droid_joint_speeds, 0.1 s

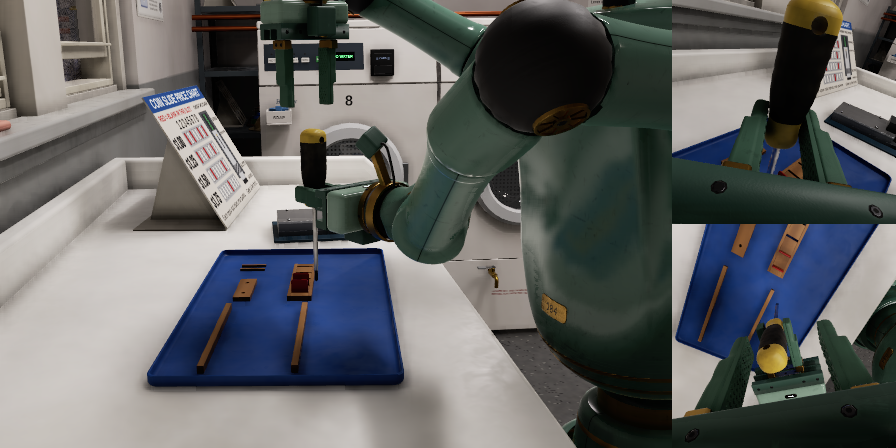R joints 136 34 -99 100 -100 119 90, 454 -146 290, 0 0 -100, -90 -43 0, 54. L joints 112 20 -129 121 -33 -57 -25, 457 -98 170, 42 -91 0, -91 -42 0, 26. Torso joints 269. Base. Camera 646 770 355, -23 -94 -25, -97 25 -2

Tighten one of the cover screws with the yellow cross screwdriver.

[-0.16, -0.32, 0.10, -0.12, 0.00, -0.13, 0.28, 0.51, 0.00, -0.01, 0.00, 0.00, 0.02, 0.00, -0.01, 0.99, 0.000, 0.000, 0.000, 0.00]
